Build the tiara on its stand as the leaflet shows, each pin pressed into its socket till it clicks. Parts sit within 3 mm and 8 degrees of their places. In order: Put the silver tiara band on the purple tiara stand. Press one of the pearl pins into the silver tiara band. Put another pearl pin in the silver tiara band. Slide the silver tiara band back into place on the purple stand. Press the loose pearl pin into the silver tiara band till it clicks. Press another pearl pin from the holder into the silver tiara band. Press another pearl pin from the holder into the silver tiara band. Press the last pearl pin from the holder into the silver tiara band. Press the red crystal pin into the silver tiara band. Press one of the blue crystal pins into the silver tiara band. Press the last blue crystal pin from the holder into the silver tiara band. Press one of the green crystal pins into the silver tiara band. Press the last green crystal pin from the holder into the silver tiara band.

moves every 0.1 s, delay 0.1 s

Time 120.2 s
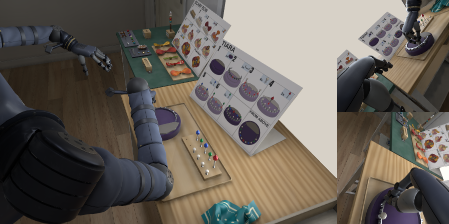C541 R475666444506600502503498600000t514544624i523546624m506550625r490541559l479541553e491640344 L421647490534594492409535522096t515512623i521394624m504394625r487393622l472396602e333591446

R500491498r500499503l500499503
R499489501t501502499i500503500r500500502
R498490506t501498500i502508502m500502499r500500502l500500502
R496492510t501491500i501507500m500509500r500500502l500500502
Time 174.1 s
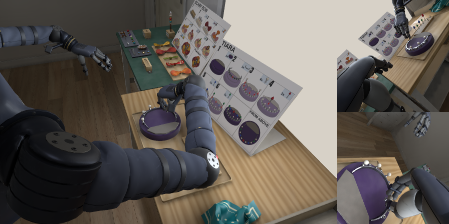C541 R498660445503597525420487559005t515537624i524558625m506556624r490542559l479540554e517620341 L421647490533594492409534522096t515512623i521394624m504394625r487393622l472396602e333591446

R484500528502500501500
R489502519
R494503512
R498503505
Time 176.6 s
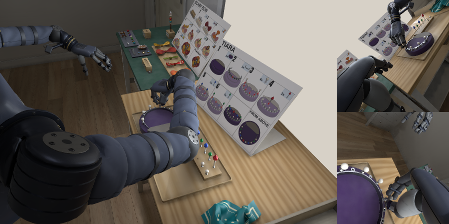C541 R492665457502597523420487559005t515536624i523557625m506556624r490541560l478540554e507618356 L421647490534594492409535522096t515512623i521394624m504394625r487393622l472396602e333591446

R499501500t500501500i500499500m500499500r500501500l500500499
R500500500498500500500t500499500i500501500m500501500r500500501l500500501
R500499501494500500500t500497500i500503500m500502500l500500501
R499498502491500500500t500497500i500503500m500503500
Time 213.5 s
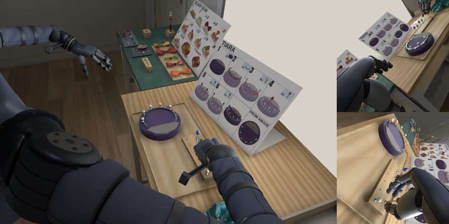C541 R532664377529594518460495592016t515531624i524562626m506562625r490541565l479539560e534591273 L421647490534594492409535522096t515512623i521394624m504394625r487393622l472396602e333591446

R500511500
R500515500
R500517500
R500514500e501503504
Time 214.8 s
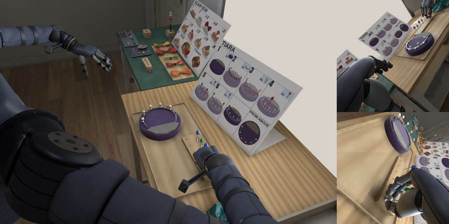C541 R532673377529594518460495592007t515536625i524557626m506558625r490541565l479539560e534595275 L421647490534594492409535522096t515512623i521394624m504394625r487393622l472396602e333591446

Rt501505498r500500497
Rt501504499l500500497
Rt500503500r500500497
Rt500502500l500500498
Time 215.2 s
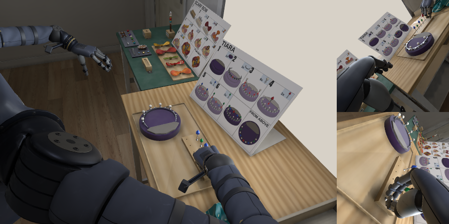C541 R532673377529594518460495592005t515537624i524557626m506558625r490541563l479539558e534595275 L421647490534594492409535522096t515512623i521394624m504394625r487393622l472396602e333591446

Rl500501498
hold
R500499500t500504499
R500494500
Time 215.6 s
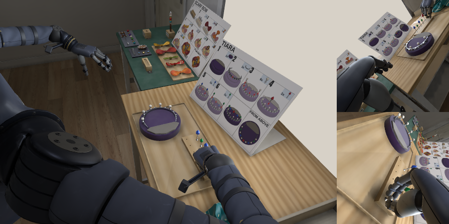C541 R532673377529594518460495592005t515537624i524557625m506557625r490541561l479540555e534595275 L421647490534594492409535522096t515512623i521394624m504394625r487393622l472396602e333591446

R500489503
R495488515501500500500
R489491528501499500500
R485493539501498501500
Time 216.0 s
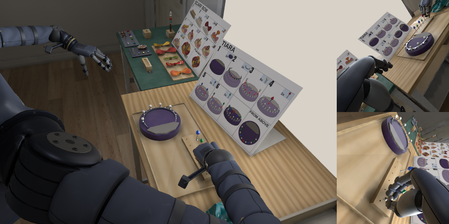C541 R531669379529594518460494592005t514537624i524557625m506558625r490541561l479540555e535594276 L421647490534594492409535522096t515512623i521394624m504394625r487393622l472396602e333591446

R484493545502498501500
R484493547502498501500
R483494547502498501500
R483494547
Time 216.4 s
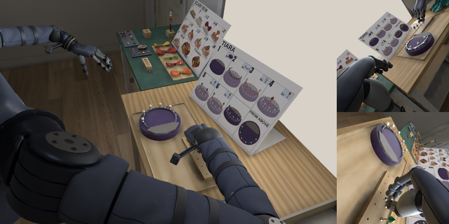C541 R524666398527594521458492590005t514537624i524557625m506558625r490541561l479540555e536602291 L421647490533594492409534522096t515512623i521394624m504394625r487393622l472396602e333591446

R483495546502499501500t501504499i500497499m500497499r500501499l500500499e497510544
R483495547502498501500t501505499
R483495546502498501500r500501499
R483495544502498500500i499497499
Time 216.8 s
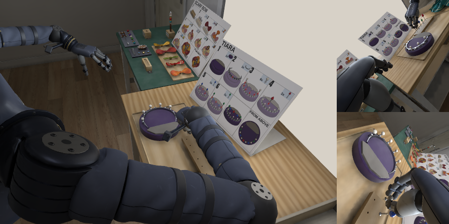C541 R517664419525594524456489589004t515537624i524556625m506557624r490541560l478540554e535606311 L421647490533594492409534522096t515512623i521394624m504394625r487393622l472396602e333591446

R484495542502498500500
R486496537502499501500r500500499
R489497530502499501500
R493497521
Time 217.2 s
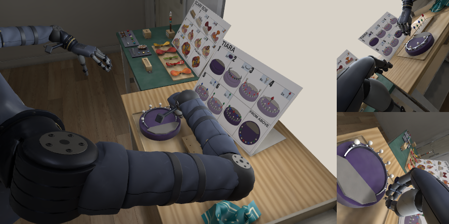C541 R510663438523594526454487588004t515538624i524557625m506556624r490542560l478540554e530609328 L421647490533594492409534522096t515512623i521394624m504394625r487393622l472396602e333591446

R496498512
R498500505
R500502501
R500503500
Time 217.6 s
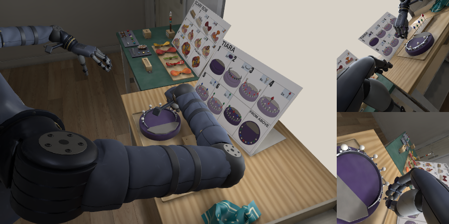C541 R508662444523593527453486587004t515538624i524557625m506556624r490542559l478540554e528609334 L421647490534594492409535522096t515512623i521394624m504394625r487393622l472396602e333591446

hold
hold
hold
R499503499499500500500
R498505499498500500500
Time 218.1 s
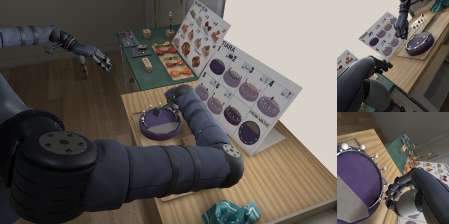C541 R508663444523593528453486587004t515538624i524557625m506556624r490542559l478540554e528609334 L421647490534594492409535522096t515512623i521394624m504394625r487393622l472396602e333591446

R499505500
R500504501
R501504501
R501503501
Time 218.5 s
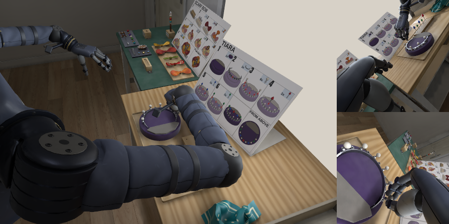C541 R508665444523594526453487587003t515538624i524557625m506556624r490542559l478540554e527610335 L421647490534594492409535522096t515512623i521394624m504394625r487393622l472396602e333591446

Rt500503499m500499500
R500502500r500500501
hold
hold
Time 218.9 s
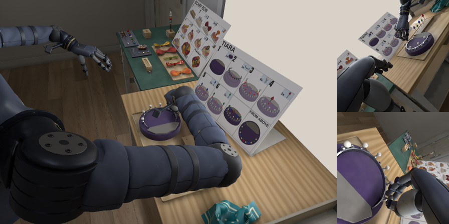C541 R508665445523594526453487587003t514538624i524556625m506556625r490542559l478540554e527610335 L421647490534594492409535522096t515512623i521394624m504394625r487393622l472396602e333591446

Rt501506498i499497499m500497499
R501502499r500500499l500500499
R501501499t500502500i500499500m500499500l500500499
R501500500499500501500t500499500i500501500m500501500r500500501l500500501
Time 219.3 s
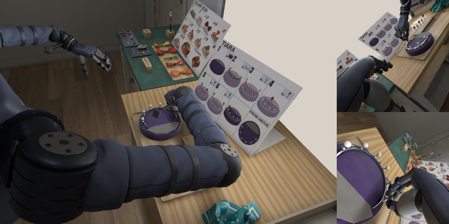C541 R508665445523594526453487587003t514538624i524556625m506556625r490542560l478540554e527610335 L421647490534594492409535522096t515512623i521394624m504394625r487393622l472396602e333591446

R501499501495500504500t500497500i500502500m500503500r500500501l500500501
R501498502491499507500t500496500i500503500m500504500
R501497503490499508500t500496500i500504500m500504500
R501496503490499508500
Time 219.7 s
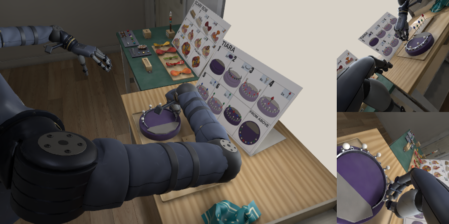C541 R508665445517597519453491588008t514535624i524559625m506559625r490542560l478540554e527608338 L421647490534594492409535522096t515512623i521394624m504394625r487393622l472396602e333591446

R502497502490499508500m500501500r500500502l500500502
R502497501491499508500t501499500r500498503
R501498501494500505500r500498503
Rm500500501r500499504l501499503
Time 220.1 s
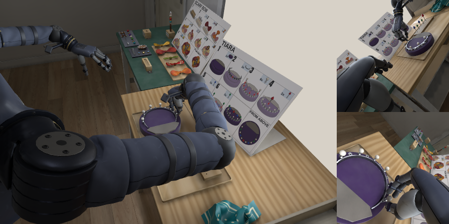C541 R508664445505600505453498588013t514533624i524562625m506561625r490541562l478540556e524606344 L421647490534594492409535522096t515512623i521394624m504394625r487393622l472396602e333591446

hold
R500500499t500504500i500495500m500497500l500499503
Rt500505500m500495500
Ri500494500m500495500l500500501
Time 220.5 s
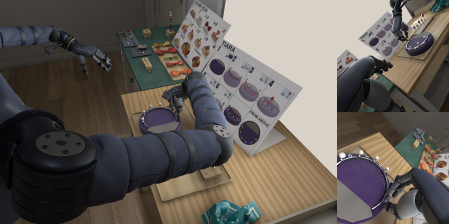C541 R508664445504600503453499588012t515533624i524561626m506561625r490540566l479539559e524606345 L421647490534594492409535522096t515512623i521394624m504394625r487393622l472396602e333591446

Rt500504500i500494500m500495500
Rt500504500i500494500m500495500
Rt500501499i499498499m500499499
Rt501506498i499498498m500498498r500500499l500500499
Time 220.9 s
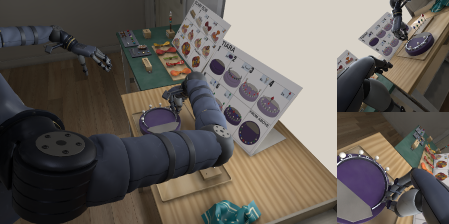C541 R508664445504600503453499588003t515537625i525554626m506555626r490540566l479539560e524606345 L421647490534594492409535522096t515512623i521394624m504394625r487393622l472396602e333591446

Rt502511496i498496498m500497498r500500497l500500497
Rm500496498l501500497
Rr500500497
Rt501509497i499494498r500500497l501501498
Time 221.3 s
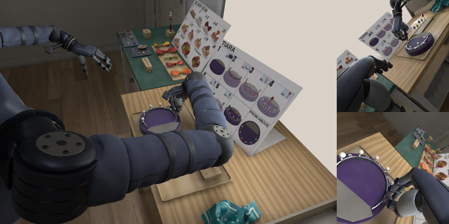C541 R508664445504600503453499588002t515538624i524555626m506555625r490540563l479539557e524606345 L421647490534594492409535522096t515512623i521394624m504394625r487393622l472396602e333591446

Rl500500498
Rr500500497l500500498
Rt501510497m500495498r500500497l500500498
R500500498t501511496i498493497l500501498
